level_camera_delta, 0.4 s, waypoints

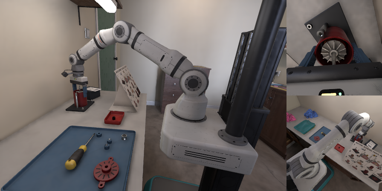R -406 295 851, 0 100 0, -90 0 43, 80. Base. Camera 1164, 2 31 95, 100 -6 0

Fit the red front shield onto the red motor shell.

R500500500500501500515 B500500500
